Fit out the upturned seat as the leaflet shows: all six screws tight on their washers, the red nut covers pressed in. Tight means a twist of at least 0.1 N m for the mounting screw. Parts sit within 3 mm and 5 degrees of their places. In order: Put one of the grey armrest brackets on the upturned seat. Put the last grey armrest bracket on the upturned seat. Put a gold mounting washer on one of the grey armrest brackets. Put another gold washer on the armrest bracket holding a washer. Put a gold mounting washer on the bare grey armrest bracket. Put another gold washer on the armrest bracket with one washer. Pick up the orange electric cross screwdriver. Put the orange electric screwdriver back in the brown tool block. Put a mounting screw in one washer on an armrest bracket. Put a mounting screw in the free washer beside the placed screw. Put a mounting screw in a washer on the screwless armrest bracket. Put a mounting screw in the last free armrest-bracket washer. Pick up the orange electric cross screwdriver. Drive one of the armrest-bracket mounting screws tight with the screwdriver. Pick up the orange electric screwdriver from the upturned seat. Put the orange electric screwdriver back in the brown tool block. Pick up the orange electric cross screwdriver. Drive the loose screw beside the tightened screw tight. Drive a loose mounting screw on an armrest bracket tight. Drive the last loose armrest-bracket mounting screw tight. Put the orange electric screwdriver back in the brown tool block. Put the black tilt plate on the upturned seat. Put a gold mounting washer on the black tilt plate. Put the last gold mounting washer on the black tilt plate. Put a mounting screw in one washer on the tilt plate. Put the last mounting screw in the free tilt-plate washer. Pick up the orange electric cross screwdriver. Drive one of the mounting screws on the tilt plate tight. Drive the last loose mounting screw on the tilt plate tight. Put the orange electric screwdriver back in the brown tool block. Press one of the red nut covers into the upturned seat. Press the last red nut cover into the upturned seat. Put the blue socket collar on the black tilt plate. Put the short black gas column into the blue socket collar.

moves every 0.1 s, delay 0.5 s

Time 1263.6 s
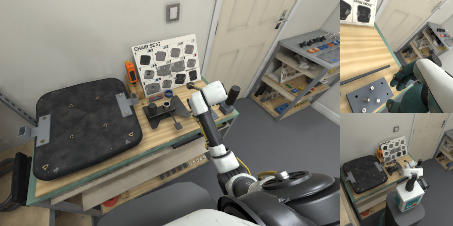C551 R555637373503600506552493585023t515527624i524566625m506566625r490540566l479539560e557630281 E480550

R499506499
R499501499
hold
hold
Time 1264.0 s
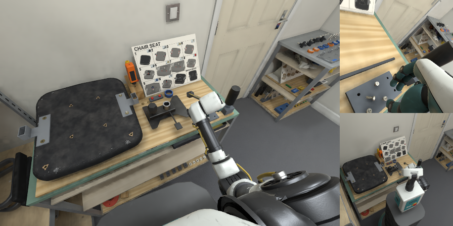C551 R558652374504600506556493583023t515527624i524566625m506566625r490540566l479539560e557631276 E480550

hold
hold
R501498499
hold
hold
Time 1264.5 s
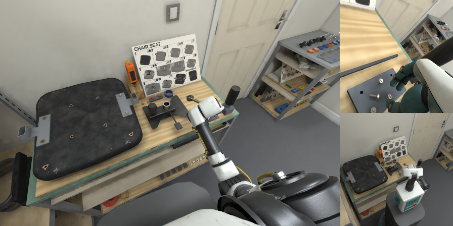C551 R558656374504600506556493582023t515527624i524566625m506566625r490540566l479539560e557632275 E480550

hold
R499501499
R499503498
R500505498
R500505498
R500505499
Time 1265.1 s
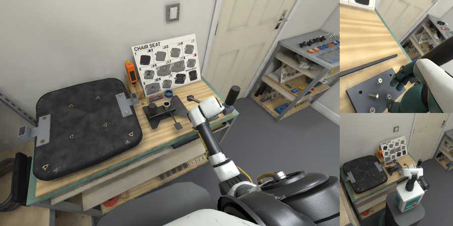C551 R559656374504600506556493582023t515527624i524566625m506566625r490540566l479539560e557631275 E480550

R499505499
R499504500
R500502500
hold
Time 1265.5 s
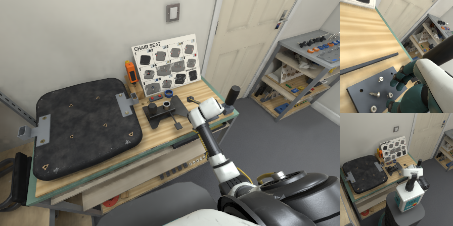C551 R559658374504600506556493582023t515527624i524566625m506566625r490540566l479539560e557632274 E480550

hold
hold
Rt500504500i500496500m500495500
hold
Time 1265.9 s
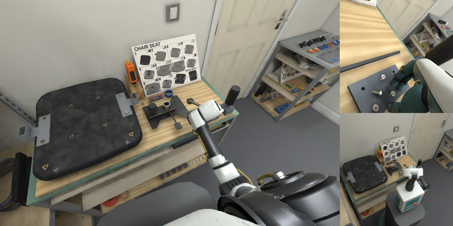C551 R559661374504600506556493582023t515527624i524566625m506566625r490540566l479539560e557632273 E480550

Rt500504500i500496500m500495500
Rt500503500i500496500m500495500
Rt500503500i500496500m500495500
Rt500503500i500496500m500495500
Rt500504500i500496500m500495500
Ri500496500m500495500
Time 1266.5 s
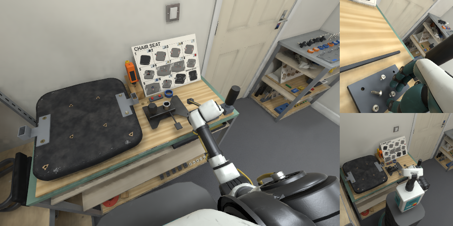C551 R559661374504600506556493582018t515530624i524563625m506563625r490540566l479539560e558632273 E480550

Rt500504500i500496500m500495500
Rt500499500i500495500
Rt500503499i499499499m500499499r500500499
Rt501506498i499499499m500499498r500500497l500500498
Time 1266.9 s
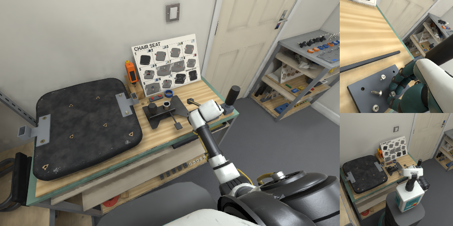C551 R559661374504600506556493582009t515534624i524559625m506557625r490540566l479539560e558632273 E480550

hold
Rt501507498i499497499m500498499r500500497l501500497
Rr500500497
Rt500505499l501500498
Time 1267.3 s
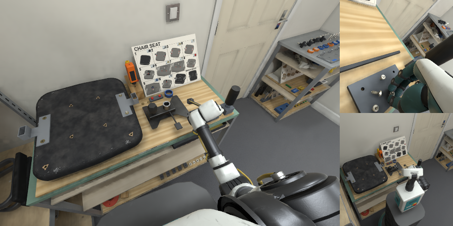C551 R559661374504600506556493582003t515535625i524555626m506552626r490540566l479539560e558632273 E480550

R499498499i499496499r499500497l500501498
R499497499
hold
R499497499r500501499l500501499
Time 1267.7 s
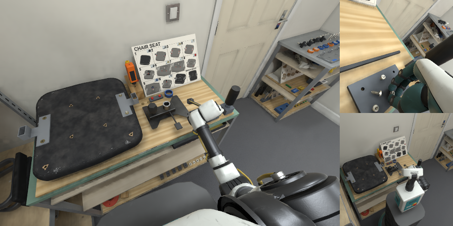C551 R559661374504600506556493582002t515537624i524556625m506552625r491540563l479539557e558632273 E480550

R499496499
hold
hold
hold
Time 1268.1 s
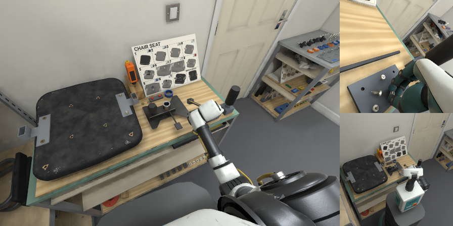C551 R559661374504600506556493582002t515537624i524556626m506552625r490540560l479540555e558632273 E480550

hold
R499500499
R499501499
R499502499
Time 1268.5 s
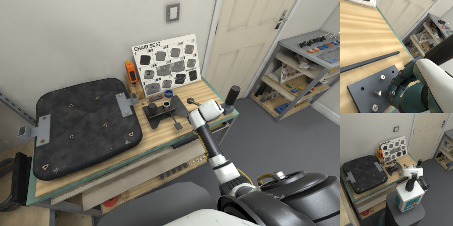C551 R559660374504600506556493582001t515537624i524556626m506552625r490541559l478541554e558632273 E480550

hold
hold
hold
Rt500503499i500498499m500499500
Rt500499500i500499500m500499500
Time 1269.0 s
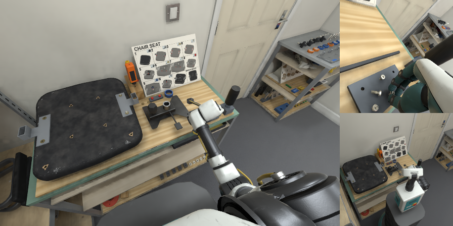C551 R559660374504600506556493582001t515537624i524556626m506551625r490541559l478541554e557632273 E480550

Rt500498500i500502500m500502500
Rt500496500i500504500m500505500
Rt500496500i500505500m500505500
Rm500504500
Rt500499500m500505500r500500502l500500502
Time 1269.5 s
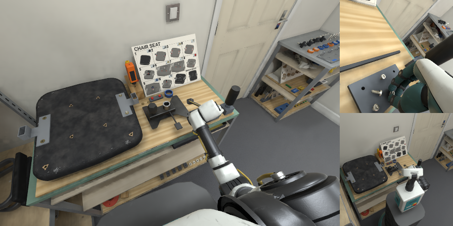C551 R559661374504600506556493582001t515537624i524556626m506551625r490541559l478541554e557632273 E480550

Rr500498503l500500503
Rr500498503
R499500500m500502500r500499503
Rl500500502
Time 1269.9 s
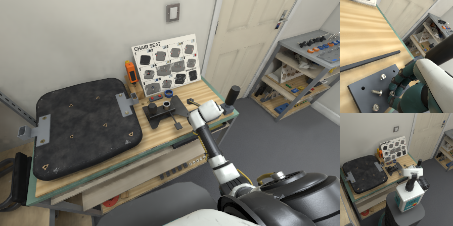C551 R559661374504600506556493582008t515534624i524559626m506555625r490541559l478541554e557632273 E480550

Rr500500502
Rr500500502
Rr500501501l500499501
Rr500501501l501498501
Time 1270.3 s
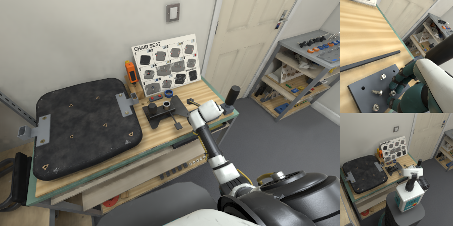C551 R559661374504600506556493582013t515532624i524561626m506560625r490539562l478541556e557632273 E480550

Rt500505500i500494499m500496500r500501501
hold
Ri500494500m500496500
Rt500504500i500496500m500496500
Rt500501500i500495500m500496500
Ri499499500m500500499
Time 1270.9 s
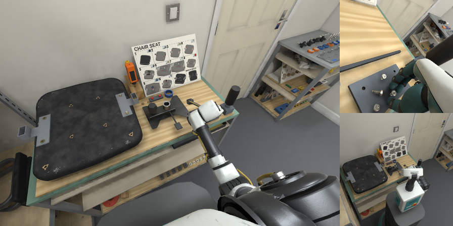C551 R559661374504600506556493582014t515532624i524561626m506561625r490540565l478540559e557632273 E480550

Rt501506498i499498499m500499499r500500498l500501498
Ri499499499r500500497l500500497
Rt501507498i499497499m500497500
Rm500496499r500500497l500500498
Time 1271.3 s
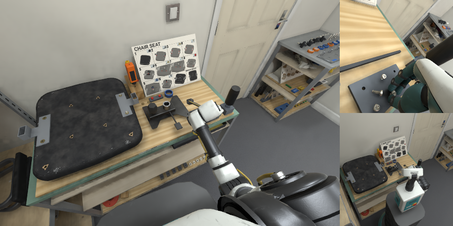C551 R559661374504600506556493582004t515537624i524555626m506557625r490540566l479539559e557632273 E480550

Rr500500497l501501498
R499498500
R499497500
R499496500r500501498l500501499
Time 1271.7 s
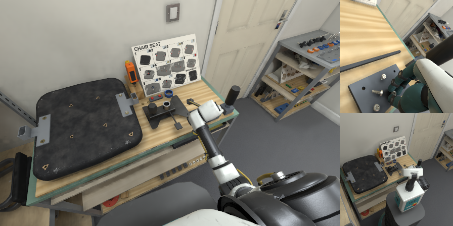C551 R559661374504600506556493582003t515538624i524554625m506557625r490540564l479539558e557632273 E480550

R499495499
R499494499
R499494499
R499493499
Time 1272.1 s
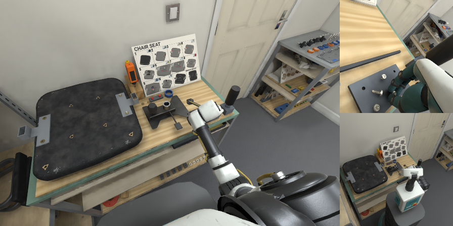C551 R559661374504600506556493582002t515538624i523554626m507556625r490540561l479540555e557632273 E480550

R499492498
R499490498
R499488498
R499485499
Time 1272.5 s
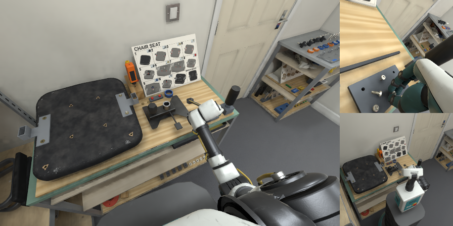C551 R559660374504600506556493582002t515538624i523554626m507556625r490541559l479541554e557632273 E480550

R499487499
R499492499
hold
hold
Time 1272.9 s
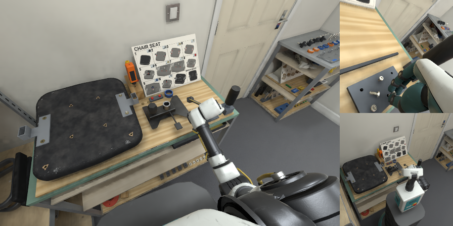C551 R559657373504600506556493582002t515538624i523554626m507556625r490541559l479541554e557632274 E480550

Rt499505498i500497499r499501499l500500499
R499498499
R496491499500498500500
R491482498500496500500
